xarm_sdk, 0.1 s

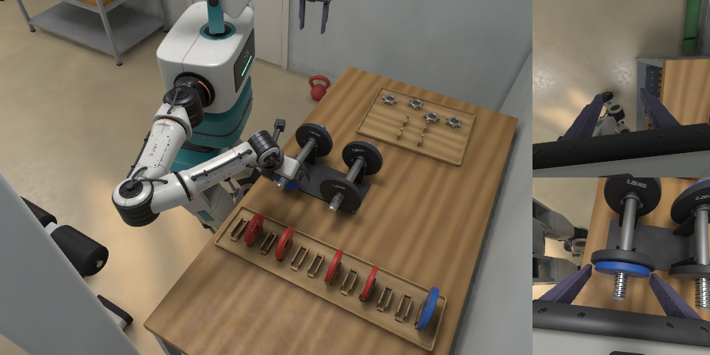R 322 -231 88, 13 45 -88, 96 -29 0, 116. L 270 481 158, 0 0 -100, 98 -17 0, 75. Base. Camera 470 -989 988, -17 63 -76, 97 25 -1
right.set_servo_cartesian([321.9, -231.4, 88.4, -179.8, -27.8, 73.3])
right.set_gripper_position(769)
left.set_servo_cartesian([269.6, 480.8, 157.6, 180.0, 0.0, 80.0])
left.set_gripper_position(495)
base.move(0.0, 0.0, 0.0)

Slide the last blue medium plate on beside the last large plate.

right.set_servo_cartesian([320.0, -240.1, 103.4, -179.7, -27.7, 73.3])
left.set_servo_cartesian([269.5, 480.8, 157.8, 180.0, 0.0, 80.0])
